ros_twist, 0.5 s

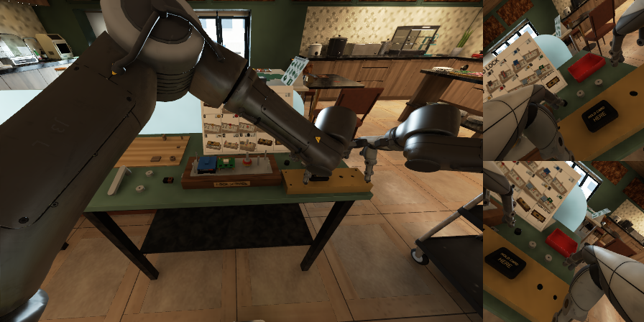R 554 -430 80, 0 0 -100, 100 -1 0, 104, tips 9 -10 133, 26 112 135, 7 113 135, -11 43 71. L 555 -240 81, 0 0 -100, -100 1 0, 104, tips 9 10 133, 25 -112 135, 7 -112 135, -11 -44 71. Base. Camera 140 -8 444, 79 -4 -61, -6 -100 0

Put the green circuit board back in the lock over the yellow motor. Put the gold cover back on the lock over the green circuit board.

right_twist: {linear: {x: -0.008, y: -0.004, z: -0.093}, angular: {x: 0.00, y: 0.00, z: -0.01}}
right_gripper: {position: 0.103}
right_thumb: {thumb_x: 0.000, thumb_y: 0.000, thumb_z: 0.000}
right_index: {index_x: 0.000, index_y: 0.000, index_z: 0.000}
right_middle: {middle_x: 0.000, middle_y: 0.000, middle_z: 0.000}
right_ring: {ring_x: 0.000, ring_y: 0.000, ring_z: 0.000}
left_twist: {linear: {x: 0.002, y: -0.003, z: -0.089}, angular: {x: 0.00, y: 0.00, z: -0.02}}
left_gripper: {position: 0.104}
left_thumb: {thumb_x: 0.000, thumb_y: 0.000, thumb_z: 0.000}
left_index: {index_x: 0.000, index_y: 0.000, index_z: 0.000}
left_middle: {middle_x: 0.000, middle_y: 0.000, middle_z: 0.000}
left_ring: {ring_x: 0.000, ring_y: 0.000, ring_z: 0.000}
cmd_vel: {linear: {x: 0.000, y: 0.000}, angular: {z: 0.000}}
